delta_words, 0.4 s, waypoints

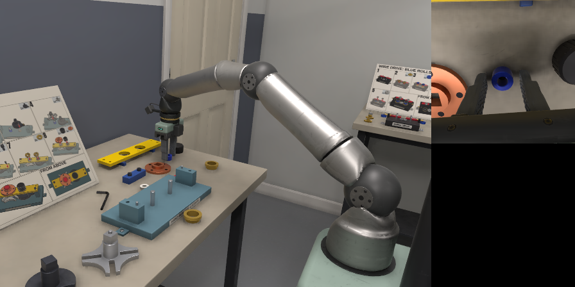R -126 481 1222, 0 100 0, 43 0 90, 40. Camera 1360, 3 33 94, 100 -8 0

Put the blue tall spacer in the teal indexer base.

R down 4 tipaway 0
